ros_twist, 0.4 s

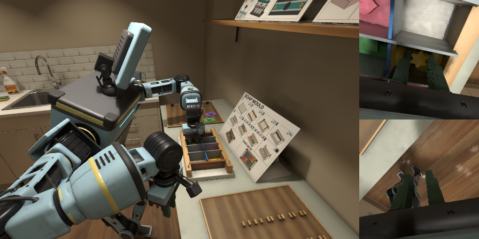R 420 -360 201, 0 0 -100, -24 -97 0, 22. L 449 120 66, 1 0 -100, -97 -24 0, 26. Base. Camera 519 -677 674, -15 86 -49, 99 15 -4

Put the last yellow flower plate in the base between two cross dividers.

right_twist: {linear: {x: 0.000, y: 0.000, z: 0.000}, angular: {x: 0.00, y: 0.00, z: 0.00}}
right_gripper: {position: 0.022}
left_twist: {linear: {x: 0.000, y: 0.000, z: -0.025}, angular: {x: 0.00, y: 0.00, z: 0.00}}
left_gripper: {position: 0.000}
cmd_vel: {linear: {x: 0.000, y: 0.000}, angular: {z: 0.000}}
